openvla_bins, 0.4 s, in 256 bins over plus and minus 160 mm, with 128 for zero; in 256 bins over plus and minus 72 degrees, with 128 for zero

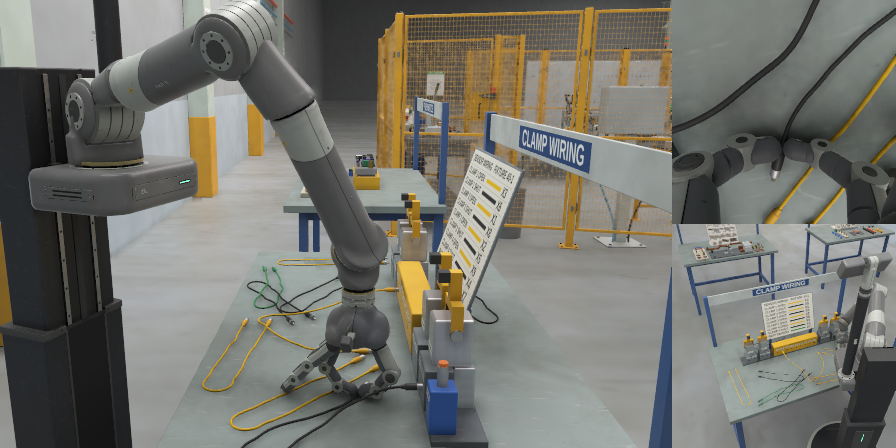R 38 311 1131, -1 97 22, -96 -7 29, 2, tips 0 -16 158, 30 124 157, 0 9 159, -30 123 159. Base. Camera 1409, 0 -97 -22

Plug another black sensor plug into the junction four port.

128 128 128 128 128 128 0 128 129 128 128 125 130 128 128 128 128 121 133 128 128 128
